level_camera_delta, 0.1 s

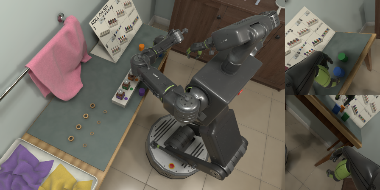R 435 1120 964, 0 100 0, -97 0 25, 33, tips 15 23 124, 23 71 125, 6 71 125, -10 41 66, -21 39 60. L 178 980 905, 0 100 0, 64 0 -77, 34, tips 15 -13 124, 15 -80 125, 6 -43 74, -10 -40 66, -22 -39 60. Base. Camera 1836, 5 87 49, 100 -6 0

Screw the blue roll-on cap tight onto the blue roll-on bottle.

R500500499500500500501t500500500i500500500m500500501r500500500l500499500 L500500500500500500501t500500500i500500500m500500500r500500500l500500500 B500500500
